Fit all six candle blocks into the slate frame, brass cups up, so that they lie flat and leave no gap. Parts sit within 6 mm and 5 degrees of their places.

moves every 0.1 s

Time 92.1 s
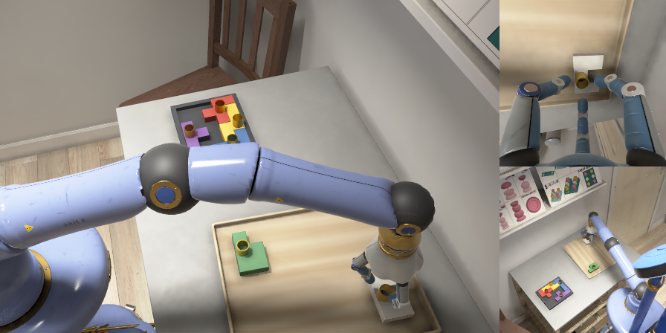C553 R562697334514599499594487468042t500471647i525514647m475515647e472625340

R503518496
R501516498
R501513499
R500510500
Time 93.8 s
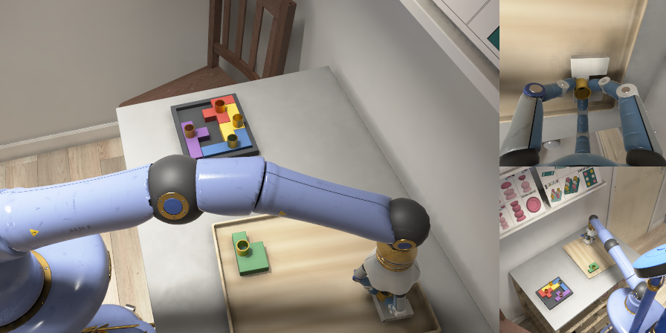C553 R563705333514599499594486468023t500479645i516509644m484509644e474630339

Rt500509497i489494495m511494495
Rt500513494i484491491m516491491
Ri486492492
Rt500513494i485491492m515491491
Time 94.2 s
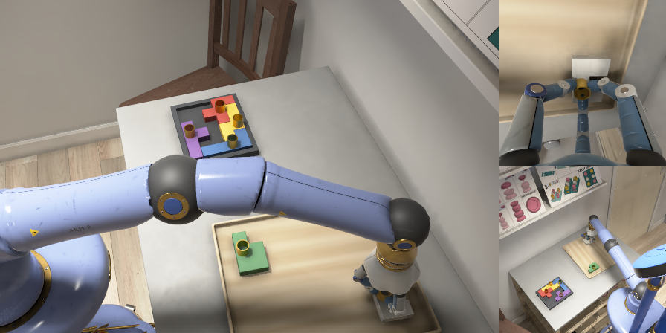C553 R563705333514599500594486468019t500481645i514509644m486509644e474630339

Rm515491492
hold
Ri486491492
hold
R500499500
R500498500
R500497500
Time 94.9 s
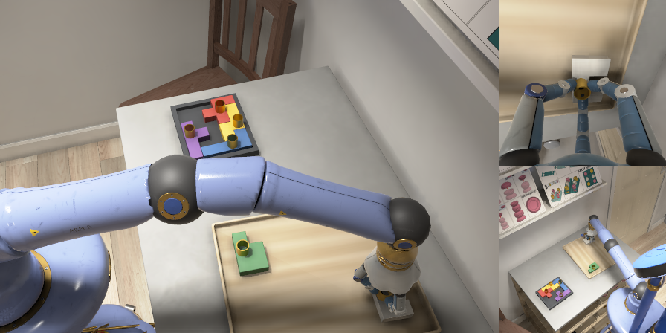C553 R563705333514599500594486468018t500481645i514509644m486508644e474630339

R500495500
R500493500
R500491500
R500490500
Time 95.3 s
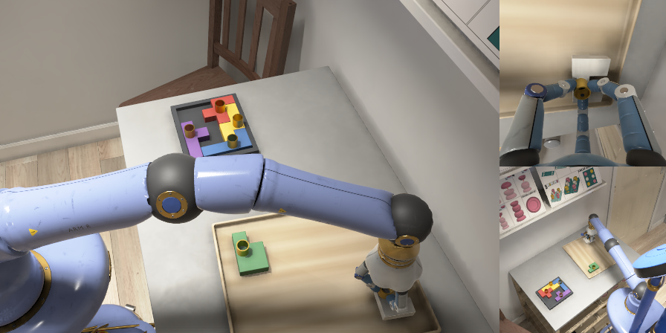C553 R563702333514599500594486468018t500481645i514509644m486508644e474629339

R500489500500498500500
R500487500500496500500
R499487501499494500500
R498486502498492500500
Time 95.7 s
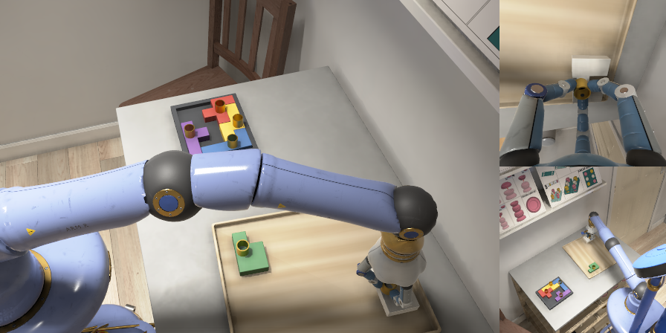C553 R563697333514599500595486474018t500481645i514509644m486508644e473627338

R498485503498490500500i486490492m514490491
R496484505499487500500
R494485507498486500500
R491486509498485500500
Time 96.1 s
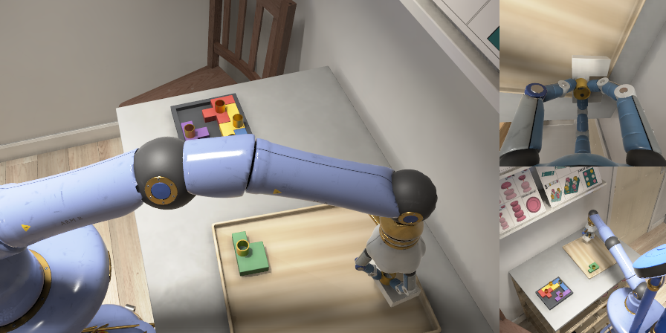C553 R561690336515599499599485495018t500480645i514508644m486508644e471622340

R490488512498484500500
R488490514497484500500
R487492515497484500500
R485493517498484501500e489484514
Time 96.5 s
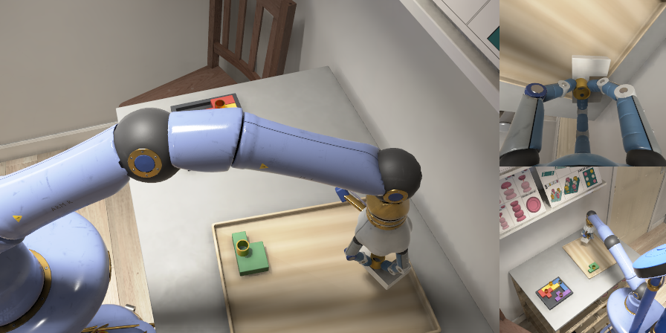C553 R556686342515599500597485519018t500480645i514508644m486508644e467613344

R485493517497484501500e488485513
R485494518497484501500e488485511
R484495519498483501500
R484496519498483501500
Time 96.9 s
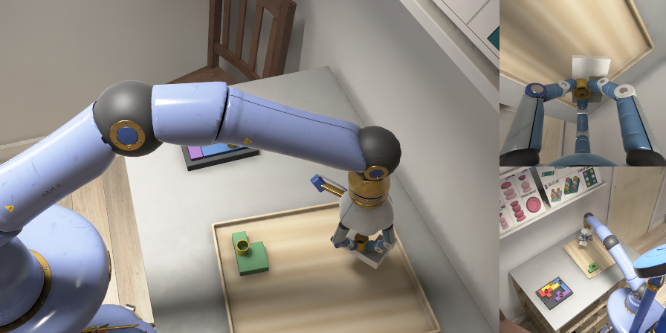C553 R549684350514599500589487543018t500480645i514508644m486508644e461606349

R484496520498484501500i488490492
R483496520497484501500
R482497520497484502500
R482498521498483502500
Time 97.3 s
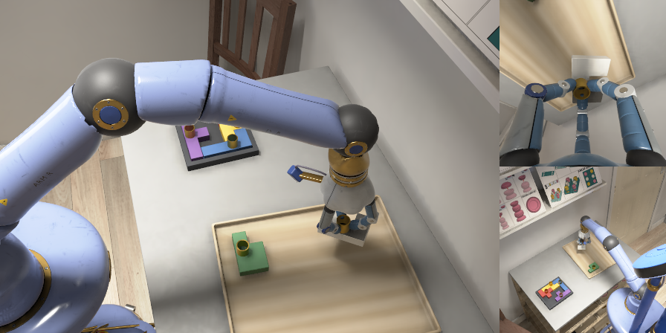C553 R542683359513599499576491564018t500480645i514508644m486508644e456600353

R482498522498484502500
R481499522498484502500
R481499522498484502500
R481498523498483502500
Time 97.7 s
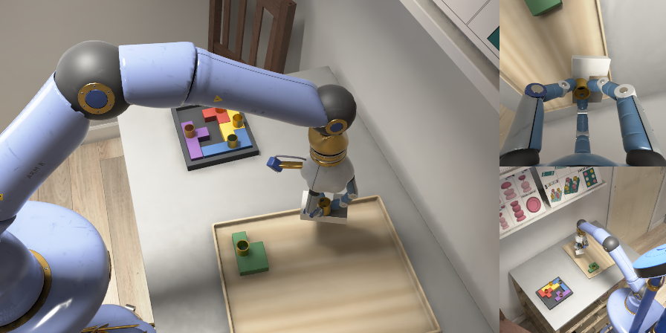C553 R535683368511599499561494579018t500480645i514508644m486508644e451596356

R482498523498484502500
R481499523499484503500
R481498522499484503500
R481498523499484503500
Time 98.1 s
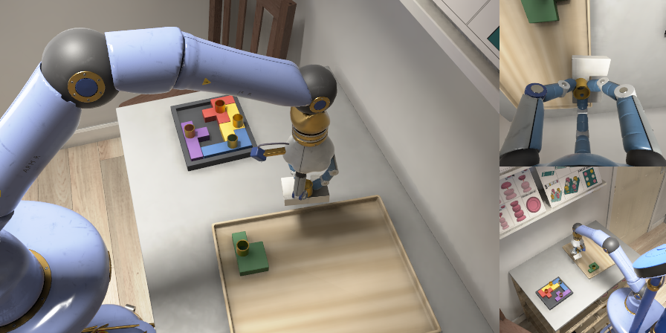C553 R526682379508600499537498593018t500480645i514508644m486508644e448593358

R481499523499484503500
R481500523499483502500
R481499523499483502500
R481499522499484503500
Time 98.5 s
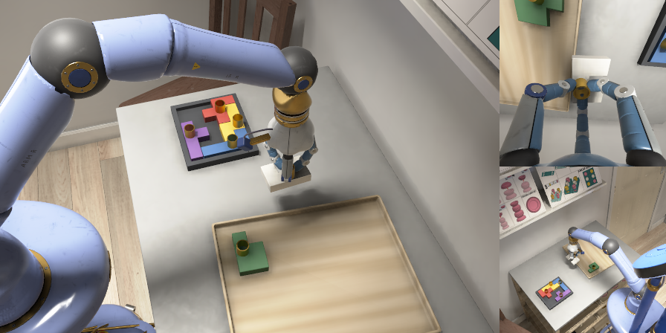C553 R517682389504600499512500599018t500480645i514508644m486508644e445592360

R481500523499484503500
R481500522500484503500e493499509
R481500522500483503500e493499508
R481500523500483503500
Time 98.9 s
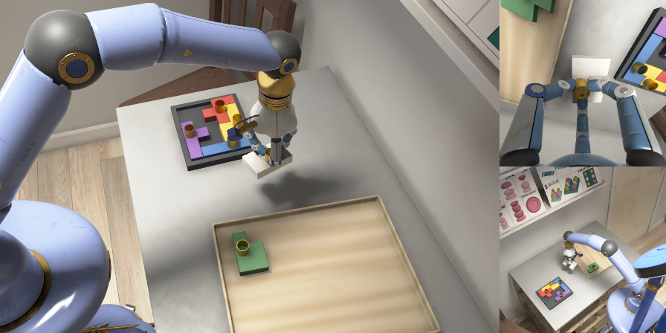C553 R510682398501600499490501600018t500480645i514508644m486508644e442591364

R482500523500484503500
R482501522500484502500
R482501522501483502500
R482500521501483503500
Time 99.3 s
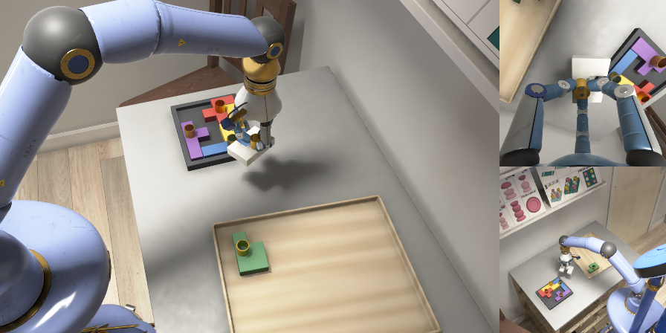C553 R501682409497600499463500593018t500480645i514508644m486508644e440592366

R483501520501484503500
R483502520501484502500
R483501520501483502500
R483501520501483502500
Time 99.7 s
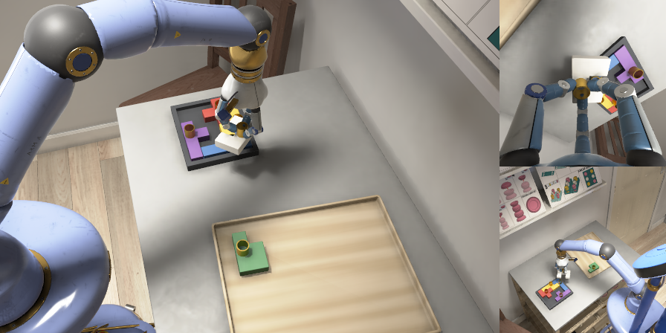C553 R494683417494600499441497581018t500480645i514508644m486508644e440593369

R484501519501484502500
R485502519501484502500
R485502518502484502500
R486503517502484502500
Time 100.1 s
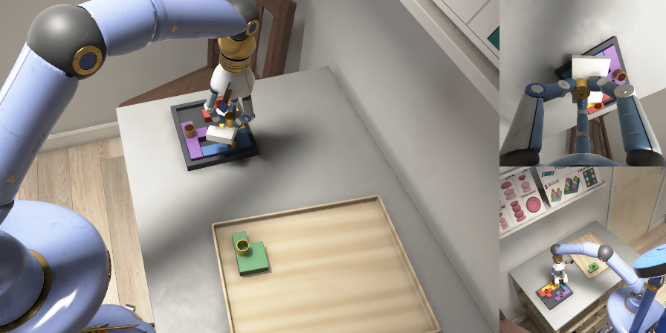C553 R487684425492600500424494564018t500480645i514508644m486508644e439594371

R486503517502483502500
R487504516502483502500
R488504514502484502500t500514493i488489492m513491492
R488505514502484501500
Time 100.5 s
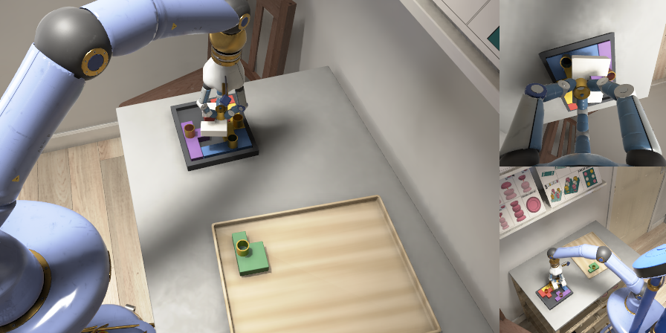C553 R483686431489599499411490545018t500480645i514508644m486508644e440597374

R490506513502486501500
R491508511501488501500
R493510509501489501500
R495511506502491500500
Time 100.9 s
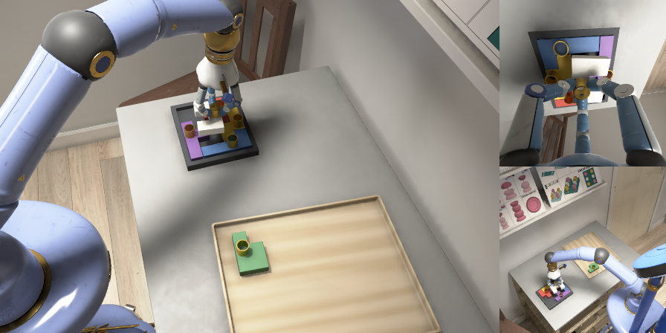C553 R478690437488599499404488525018t500480645i514507644m486508644e441600377

R497512503501493500500
R498511501501495500500
R499510502501497500500
R500508500
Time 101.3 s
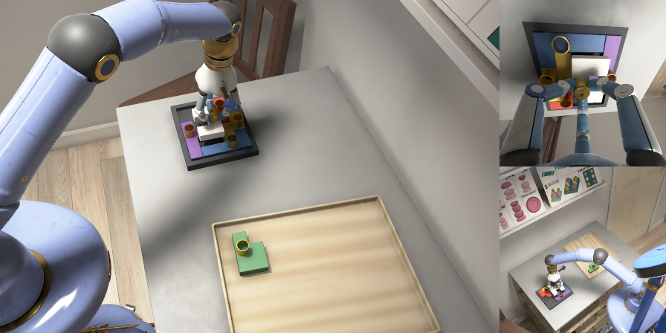C553 R478694438488599500403488519018t500480645i514507644m486508644e442602377

R500507500
R500506500
R500505500
R500503499
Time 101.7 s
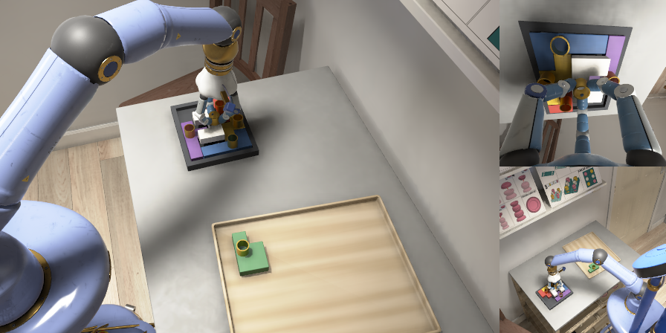C553 R478697438488599500403488519018t500480645i514507644m486508644e442603378

R500501499
R500500500
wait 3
R499500500499499499500
hold
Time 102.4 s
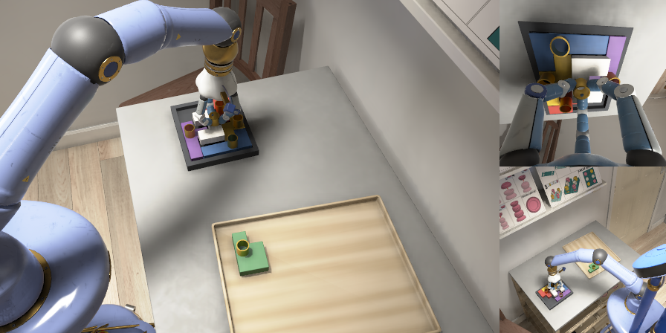C553 R478698438488599499402488519018t500480645i514507644m486508644e442603378

R498501501499500498500
R498502501498500497500i488490492m512490492
hold
R500501500
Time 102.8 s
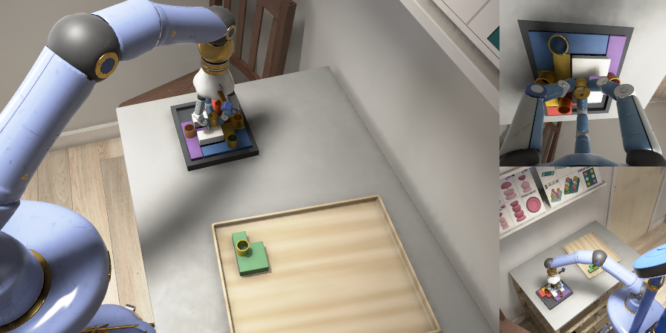C553 R477699438491600497402492518018t500480645i514507644m486507644e441603380

hold
hold
hold
R500500500
R500500500500499499500
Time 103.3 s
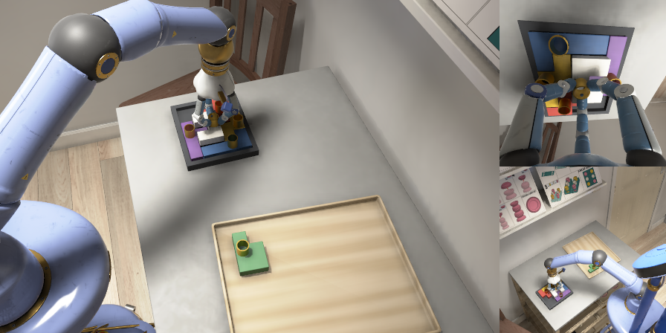C553 R477699438492600497402492518018t500480645i514507644m485507644e441603380

R500501500
R500501500
R500502500
R500503500
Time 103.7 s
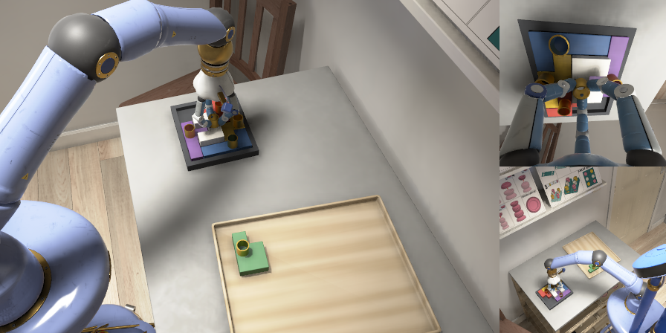C553 R477700438492600497402493518018t500480645i514507644m485507644e441603380

R500503500
R500503500
R500504500
R500504500
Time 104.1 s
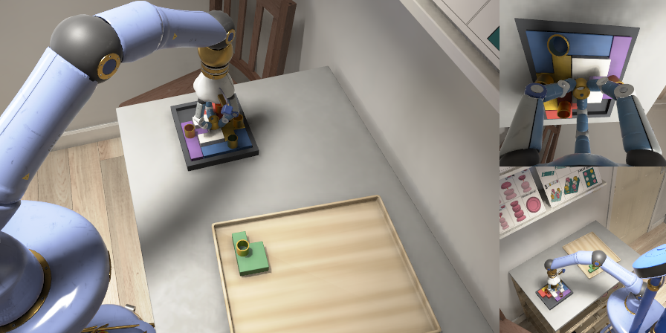C553 R477702438492600497402493518018t500480645i514507644m485507644e441604380

R500504500
R500504499
R500504499
R500503500e497500502
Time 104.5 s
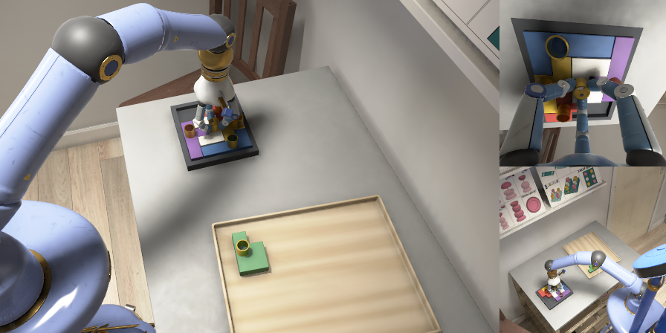C553 R477704438492600497402493518018t500480645i514507644m485507644e441605381

R500502500
R499502501
R500502500
hold
R500501500
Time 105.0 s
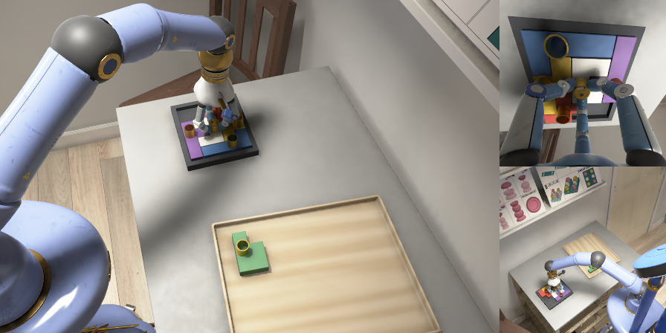C553 R477704438492600497402493518019t500480645i514507644m485507645e441605381

hold
R500500500
Rt500515493m512491494
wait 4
Ri489490493
Rt500507497i495495497m506496497
Rt500499500i500500501m500500501
Ri501500500m499500500
Rt500499500i501501500m498501500
Rt500498499i502501499m498501499
Rt500497500i503501500m497501500
Rt500494501i507504501m493504501
Ri507504502m493505502
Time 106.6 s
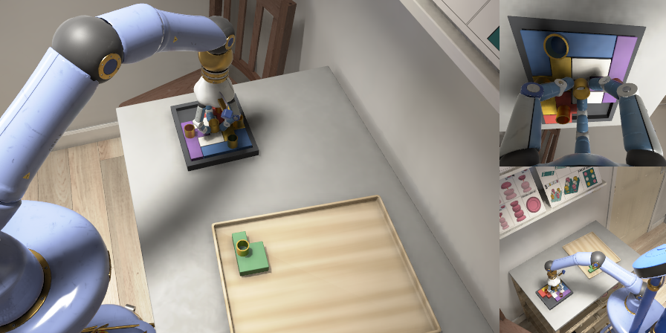C553 R477705438492600497402493518028t500475645i518509645m481509645e441605382

Rt500497501i506504502
Ri503503501
hold
Rm499501500
hold
Ri501500500
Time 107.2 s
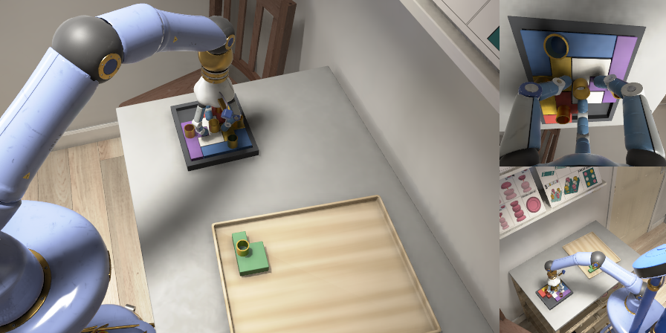C553 R477704438492600497402493518040t500472646i524514646m476514646e441605382

hold
R500498499
R500496499
R500492500
R500487500
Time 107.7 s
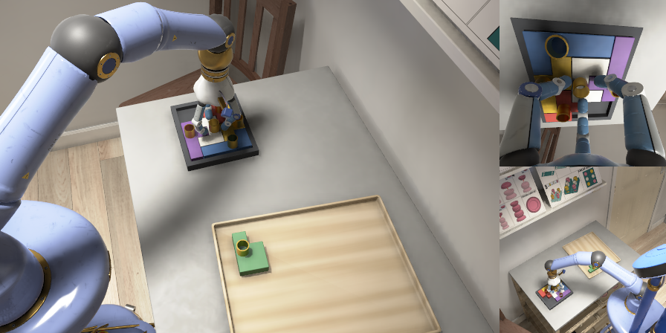C553 R477703438492600497402493518040t500472646i525514646m476514646e441604381

R500483499
R501479497
R502478491
R504479483500500500500
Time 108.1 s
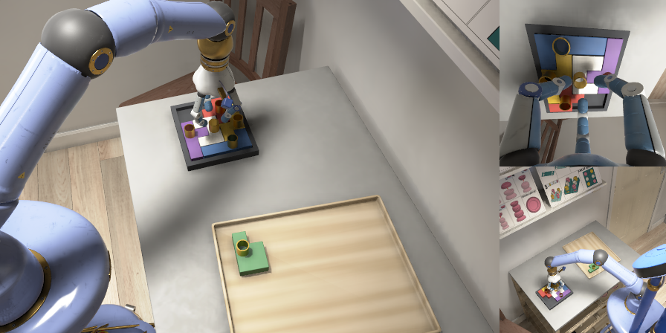C553 R478694436493600497402493518040t500472646i525514646m476514646e439600378

R506483475501501500500
R508487469500502499500
R508491465500502499500
R508493462500502499500
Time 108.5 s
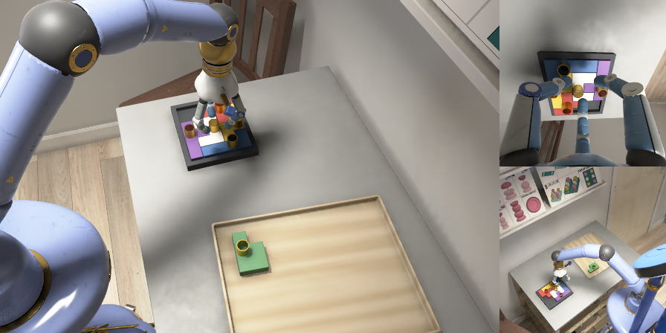C553 R480689426494600498402494520040t500472646i525514646m476514646e438591369

R510495459500503499500
R510496458500503499500
R511497457500503499500
R511498456499503499500
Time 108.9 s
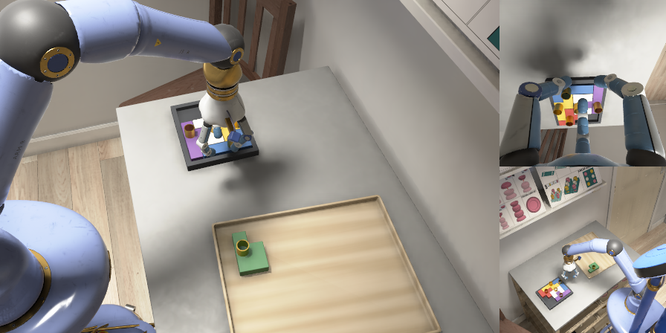C553 R485687406496600499403496524040t500472646i525514646m476514646e436584359

R511499455499504499500
R510500454500504499500e495490482
R510501455500503499500
R510502457500503499500
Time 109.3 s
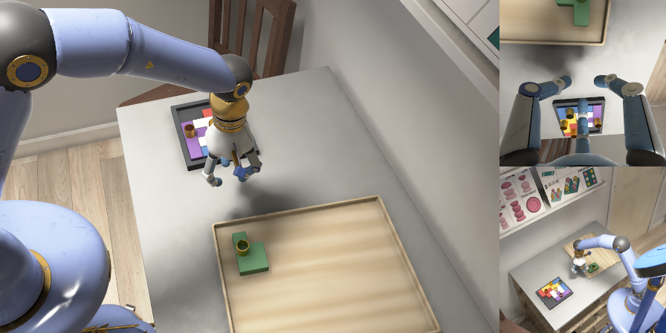C553 R489687388497600500404497529040t500472646i525514646m476514646e434580350

R511503458500504499500
R510504460500503499500t500499500i500501500m499500500
R509506462500503499500
R509507463500503499500
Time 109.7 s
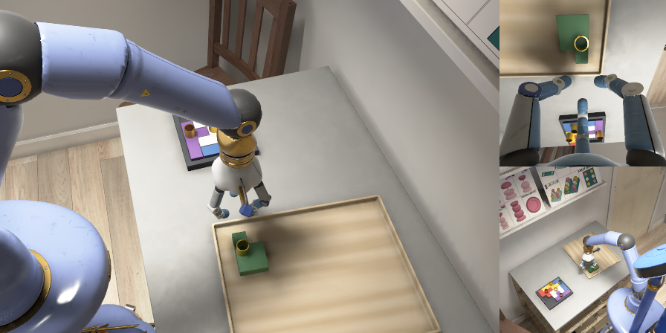C553 R493689369499600501406499534041t500471646i525514646m475514646e434578343

R507511468500502499500
R506516474500502499500
R504521482
R502522491
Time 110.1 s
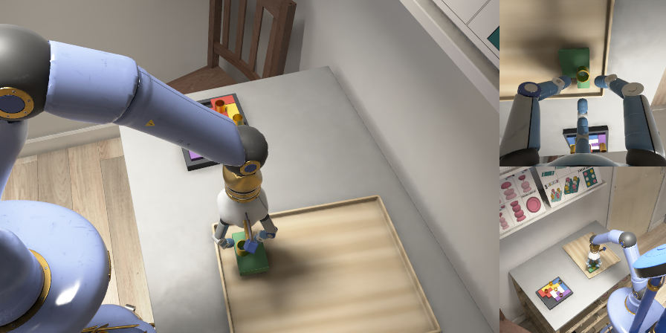C553 R496696357500600501407499537042t500471646i525515646m475514647e438579339

R500521496
R500518499
R500513500
R500508500
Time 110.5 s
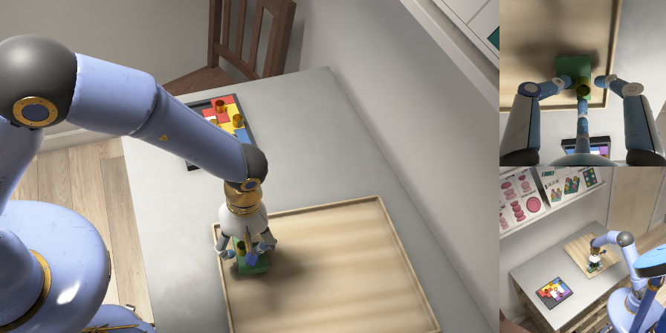C553 R496704356500600501407499537042t500471646i525515646m475514647e442582340

R500504500
R500502500
hold
hold
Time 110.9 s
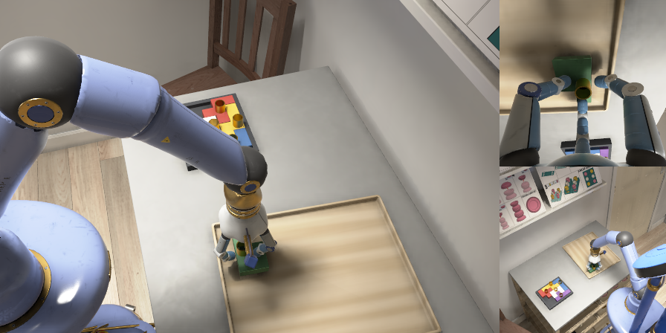C553 R496705356500600501407500537042t500471646i525515646m475514647e443583340

hold
Rt500501500i499499500m502499500
Rt500505499i493496498m507496498
R499499500t500502500i498499500m502499500
Rt500504499i495497498m505497498
Rt500508497i491495496m510495496
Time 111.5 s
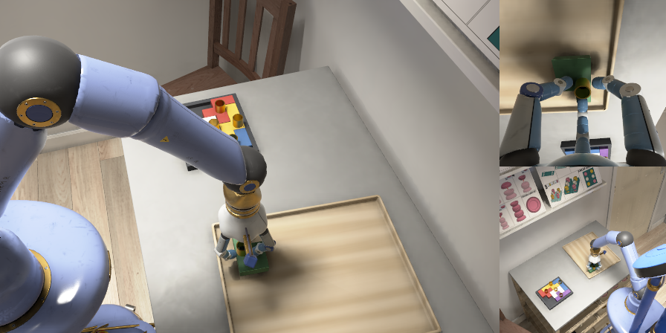C553 R496705356500600501407500537034t500474646i521513646m479512646e443583340

Rt500499500i501500500m500501500
Rt500504499i495497499m505497499
R500500499t500508498i490494496m510494496
Rt500510497
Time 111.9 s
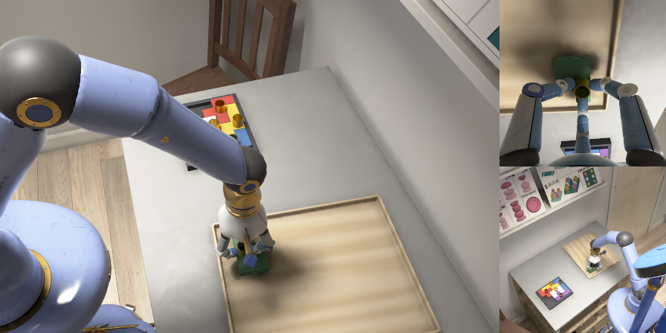C553 R496705356500600501407500537021t500480644i515509644m485509644e443583340

Rt500511496i487492493m513493493
Rt500511495i487492493m514493493
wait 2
R500498500m513492493
R500496500
R500493500
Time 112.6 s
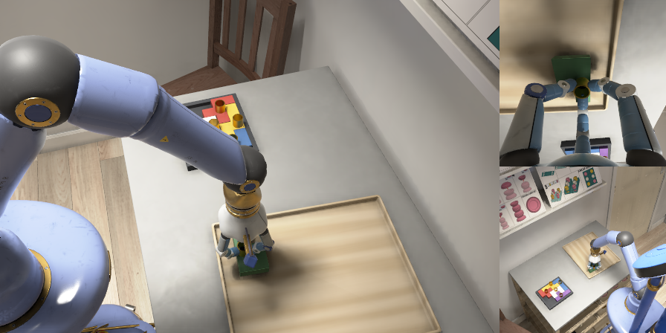C553 R496704356500600501407500537019t500481644i515509644m486508644e442583340

R500491500
R500487501
R500484501
R499481501e488492502
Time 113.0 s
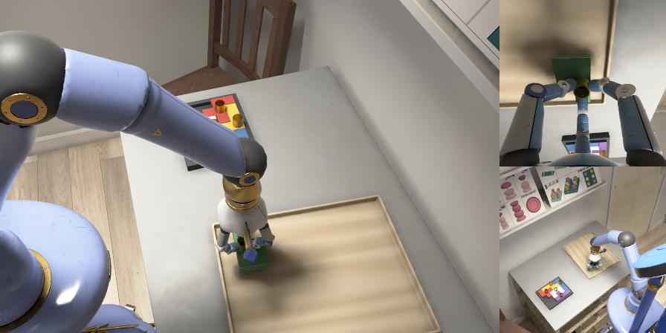C553 R496699356500600501407500537019t500481644i515508644m486508644e439580339

R499479503500501500500
R498478508500502500500
R496479512500503500500
R494482518500505500500
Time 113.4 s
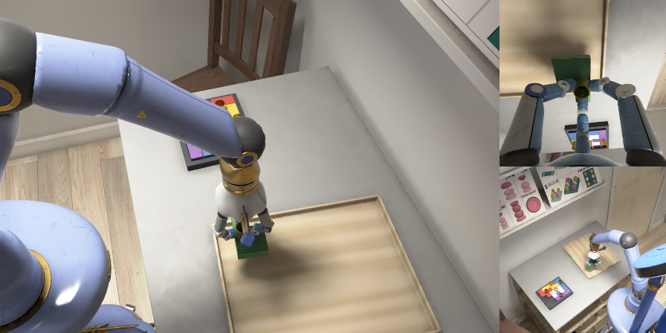C553 R495690359501600501408500539019t500481644i515508644m486508644e434577340

R493485524500507500500
R491488528500509500500
R490491530500511500500
R489493532500512501500
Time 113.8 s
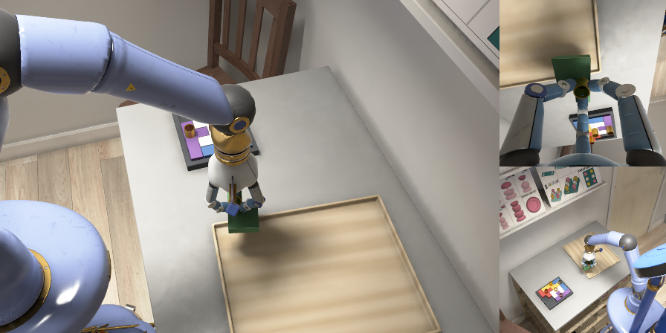C553 R491684371501600501414501551019t500481644i515508644m486508644e430576344

R489495534500513501500
R489496535500515500500
R488496536500516500500
R488497537500516500500
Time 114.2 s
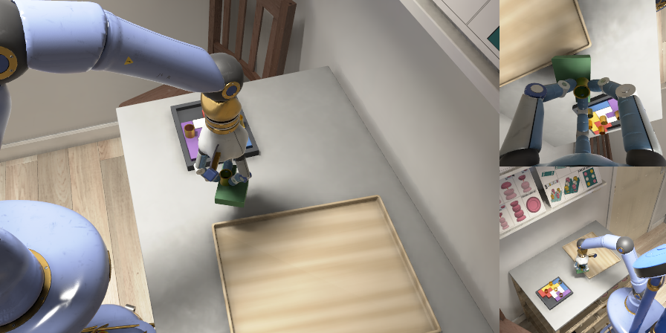C553 R486682386501600500427500568019t500481644i515508644m486508644e428576350

R489498538500517500500
R488499538501518500500
R488499538501518500500
R487499539500519500500
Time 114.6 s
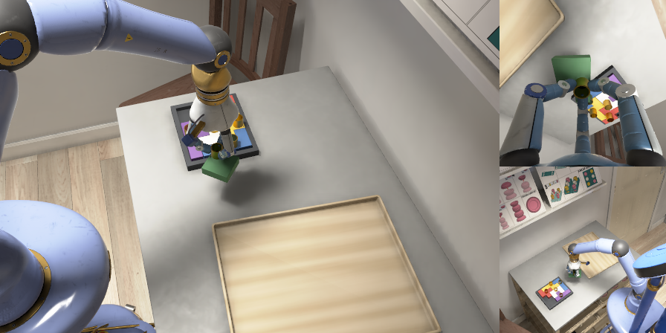C553 R481682403501600500447500585019t500481644i515508644m486508644e427579358

R487499540500519500500
R487500539501519500500
R488500537501519500500
R488501537500518500500e494511524
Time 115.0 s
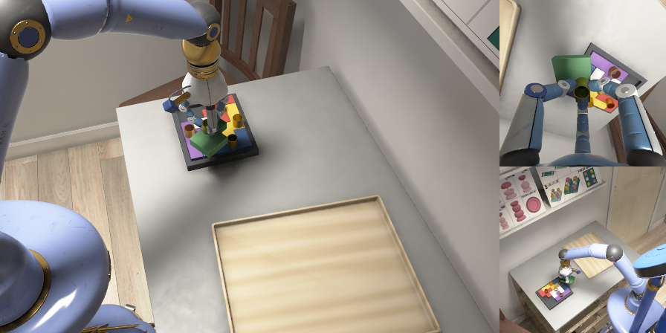C553 R476682420501600500474501597019t500481644i515508644m486508644e427583367

R488501536500517500500
R488501536501517500500
R489502534501516500500
R489503532501515500500
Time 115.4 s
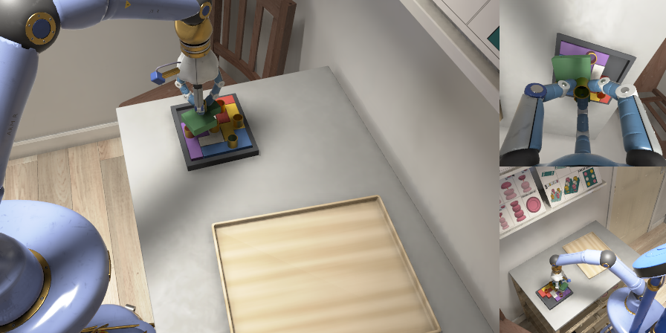C553 R471683436500600499499501600019t500481644i515508644m486508644e425589377

R489504532500514499500
R490505530500512499500
R490506529501510500500
R491508526501509500500
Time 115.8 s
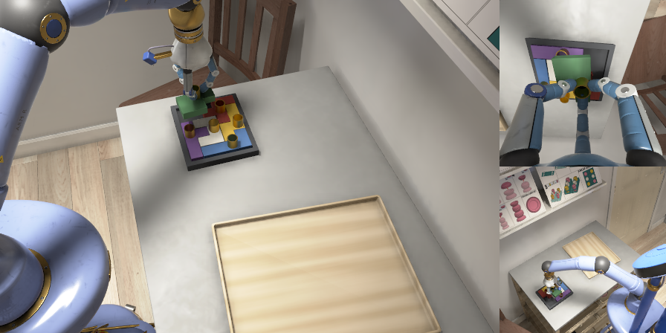C553 R467685449501600499518501598019t500481644i515508644m486508644e424596386

R492510524501508500500
R495513518501505500500
R497515512500503500500
R498516507
